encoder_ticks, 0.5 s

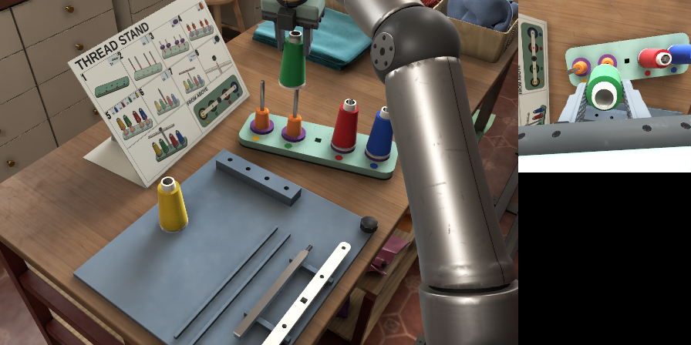R joints 43 45 15 51 -21 76 -134, 577 -445 266, 5 -24 -97, -97 -25 1, 43. Torso joints 480. Base. Camera 103 335 762, 42 -60 -68, -81 -59 1
2543,2558,2223,2626,1804,2909,521,43,480,0,0,2048

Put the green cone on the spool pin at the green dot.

2554,2585,2223,2578,1803,2919,492,33,480,0,0,2048
